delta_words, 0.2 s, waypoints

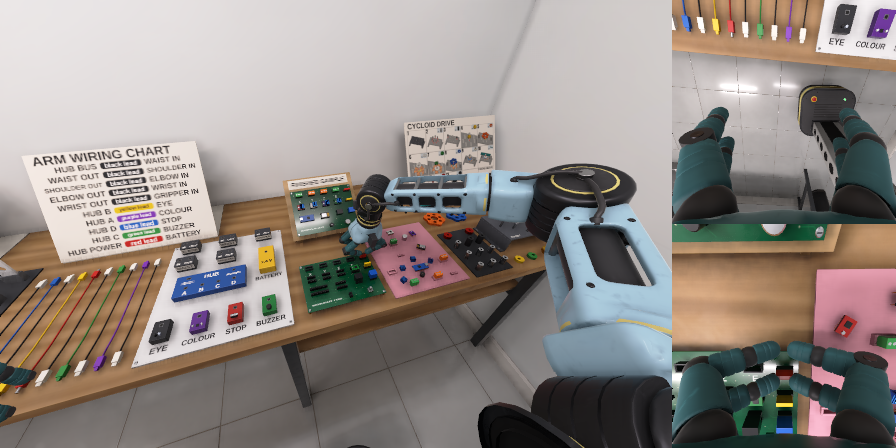R 72 476 460, -6 98 18, 96 1 28, 5, tips 19 -11 109, 19 11 109, -19 13 108, -19 -12 109. L -435 311 52, 0 100 0, 94 0 35, 112, tips 19 66 131, 19 -66 131, -19 -66 131, -19 66 131. Base. Camera 1302, 0 63 77, 100 0 0

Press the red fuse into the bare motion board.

R right 1 down 1 tipaway 0 open 1t500500499i500500500m500485491r500515490 L away 1 tipaway 0 B500500500
